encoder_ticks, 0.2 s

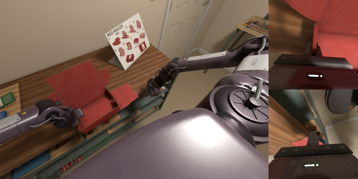R joints 88 84 -126 107 -35 12 43, 387 -319 883, 17 46 -87, -92 38 2, 0. L joints 82 34 -113 104 -56 -36 -21, 490 121 889, 41 3 -91, 7 -100 0, 9. Torso joints 819. Base. Head -34 56. Camera 114 -41 1518, 46 -31 -83, -56 -83 0
3048,3005,620,3268,1655,2182,2532,0,2981,2432,762,3232,1415,1637,1807,9,819,0,0,2048,1662,2682

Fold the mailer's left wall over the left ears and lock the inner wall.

3048,3006,619,3269,1655,2181,2532,0,2979,2431,757,3238,1422,1612,1814,0,819,0,0,2048,1662,2682
